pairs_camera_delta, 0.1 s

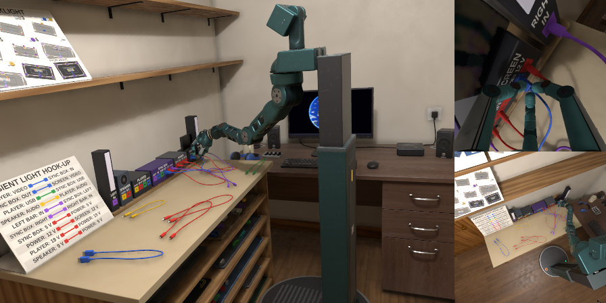R -175 25 2176, -43 79 44, 81 55 -19, 11, tips 0 -17 152, 11 6 150, -11 6 150. Base. Camera 1426, -9 -96 -25

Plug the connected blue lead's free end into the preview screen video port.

position x=-1 y=+2 z=+1 rotation rx=-0.1 ry=+0.1 rz=-0.2 grip=+24 thumb thumb_x=+0 thumb_y=-6 thumb_z=-1 index index_x=+15 index_y=+8 index_z=+5 middle middle_x=-12 middle_y=+7 middle_z=+4 | base forward=+0 left=+0 turn_left=+0.0
